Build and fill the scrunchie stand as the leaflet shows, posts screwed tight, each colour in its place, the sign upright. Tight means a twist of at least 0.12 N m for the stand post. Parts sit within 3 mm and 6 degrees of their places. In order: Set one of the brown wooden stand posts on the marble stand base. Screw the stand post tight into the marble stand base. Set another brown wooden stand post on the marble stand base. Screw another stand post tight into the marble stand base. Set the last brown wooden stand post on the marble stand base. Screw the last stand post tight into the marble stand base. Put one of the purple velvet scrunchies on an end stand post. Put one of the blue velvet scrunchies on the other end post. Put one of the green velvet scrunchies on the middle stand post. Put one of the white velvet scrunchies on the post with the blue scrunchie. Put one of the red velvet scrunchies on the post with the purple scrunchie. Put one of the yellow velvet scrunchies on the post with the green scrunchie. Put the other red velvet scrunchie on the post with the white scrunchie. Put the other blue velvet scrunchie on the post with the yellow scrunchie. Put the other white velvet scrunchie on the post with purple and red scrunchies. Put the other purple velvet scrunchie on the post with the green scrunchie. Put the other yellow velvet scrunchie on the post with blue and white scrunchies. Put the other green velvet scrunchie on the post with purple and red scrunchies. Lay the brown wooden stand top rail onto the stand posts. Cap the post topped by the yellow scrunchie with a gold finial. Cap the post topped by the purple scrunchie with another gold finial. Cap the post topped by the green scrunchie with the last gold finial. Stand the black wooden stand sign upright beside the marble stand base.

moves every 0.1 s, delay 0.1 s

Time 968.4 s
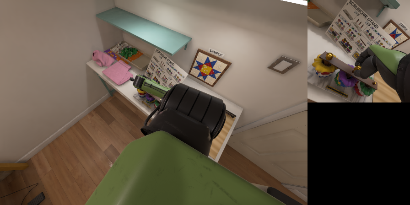C560 R492664373499600501566500575015t515531624i524560625m506562625r490542558e541617315 E442560

Rt500505499m500497499
Ri499498499
Rt500504499
hold
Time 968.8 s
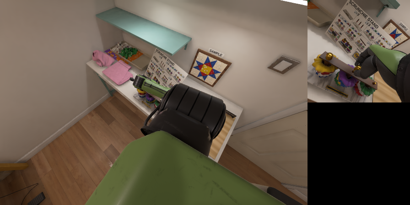C560 R492664373499600501566500575015t515531624i524560625m506562625r490541560e541617315 E442560

hold
Rt501506499
Rr500500499
Rm500496499
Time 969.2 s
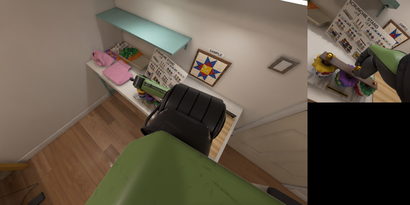C560 R492664373499600501566500575015t515531624i524560625m506562625r490541560e541617315 E442560

R500503500m500497499
R500508500t500504499e499508500
R500513500t500503499i500499500m500498499e499514500
R499513500t500502499r500500501e499514500
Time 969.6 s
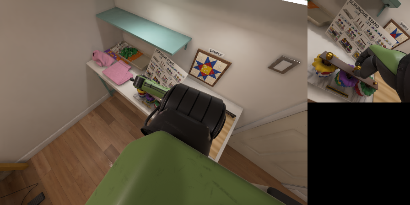C560 R493665373499600500566500575015t516531625i524560625m506562625r490541560e541618315 E442560

R499506500r500500502
hold
Rt500505499
Rt500507499i500498500m500497499
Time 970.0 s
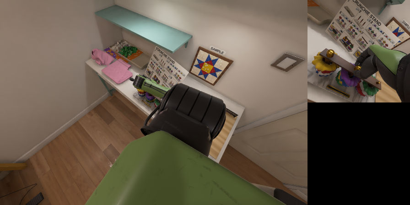C560 R492665373499600500566500575015t516531624i524560625m506562625r490541561e541617315 E442560

Rr500500499
Ri499497499r500500498
R500504500t500504499i499498499e499505500
R500509500t500503499i500499499m499497499e499510500
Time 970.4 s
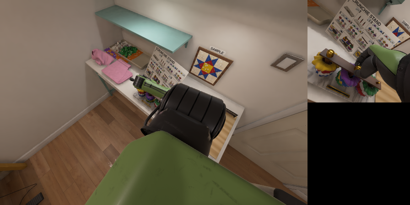C560 R492665373499600500566500575014t515531625i524560626m507562625r490541560e541618315 E442560

R500511500m500498499r500500501e499512500
R500506500t500502499r500500502
Rt500503499m500499500
Rt500506498m500498499
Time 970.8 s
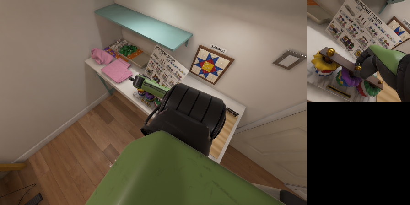C560 R492664373499600501566500575015t516530624i524559625m506561625r490541561e541617316 E442560

Rt500509498i499498500m500497499r500500499
Rt500511497i499497500m500496499r500500497
Rt500512497m500495499
R500503499t500510497r500501497
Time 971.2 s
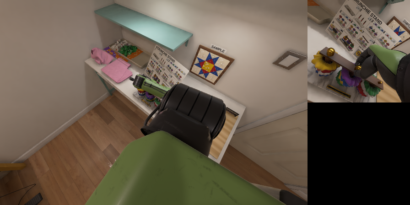C560 R492664373499600501566500575014t516531624i524559625m506561625r490541559e541617316 E442560

R500501499t500508498i500498499m500496499r500501498
R500500500499501500500t500506499m499497499e498498499
Rt500504499i500499500m499498499
Rt500504499i500501500r500500502
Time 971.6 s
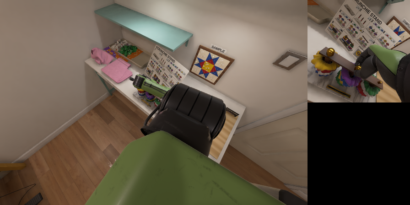C560 R493664373499600500567500574014t516531625i524559625m506561625r490542557e541617315 E442560

Rt500503499r500499503
Rm500499499r500499504
Rt499503499
Rt500502500m500499500r500500501
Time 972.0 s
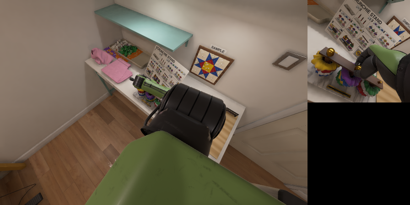C560 R492664373499600500567500574015t516531624i524560625m506562625r490541561e541617315 E442560

Rt500501500m500500501r500501498
Rt500499500i500502500m500501500
R500501500t500497500i500503500m500503500
Rt500496500i500505500m500504500
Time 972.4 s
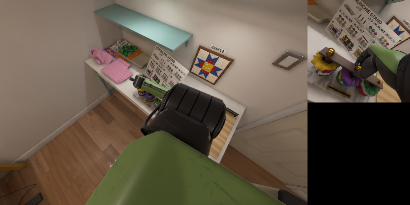C560 R492664373499600500567500574018t516529625i524562625m506563625r490542559e541617315 E442560

Rt500493500i500508500m500508500r500499502
Rt500495500m500509501r500498504
Rm500505500r500499505
Ri500502500m500501500r500499504
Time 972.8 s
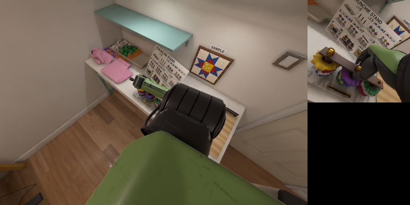C560 R492665373499600500567500574032t515523625i524569625m506571625r490541563e541617315 E442560

Rr500500503
hold
Rr500500501
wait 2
R500497499
R500491499e500491500
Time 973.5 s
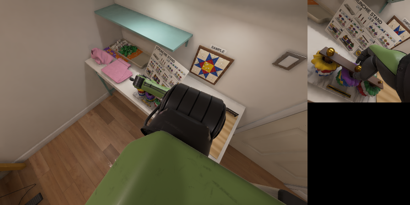C560 R492665373499600500567500574032t515523625i524570625m506571625r490540566e541617315 E442560

R500483500e500482500
R500478500e500477500
R500480500e500479500
R500486500e500486500
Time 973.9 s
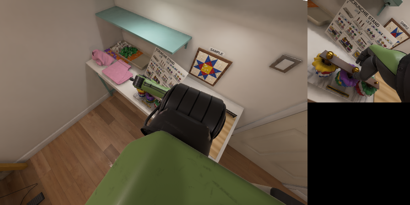C560 R492664373499600500567500575032t515523625i524570625m506571625r490540566e541616315 E442560

hold
hold
R503497498501500500500t500502500m501499500
R507494495503501500500t500504499
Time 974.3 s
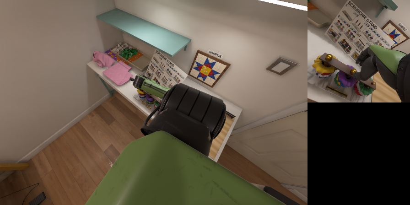C560 R492664373499600500567500574032t515523625i524570625m506571625r490540566e541617315 E442560

R513493493504502500500t500510498i499496500m500496499r500500499
R520494492505503499500t500503499i499500500m500499500r500500501
R527498491505503497500t500507499i499497500m500496499r500500499
R533502490504503496500t500495501i501500500m500501500r500500501
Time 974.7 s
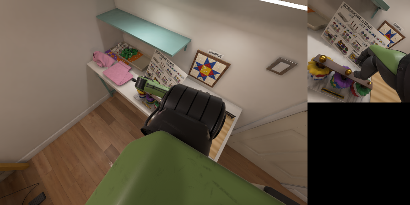C560 R499662370500600507569495572024t515530623i523568625m506568625r490540566e550614315 E442560

R539507491504503495500
R543511493504502494500m500502501
R544513494503501494500
R543514495502501494500
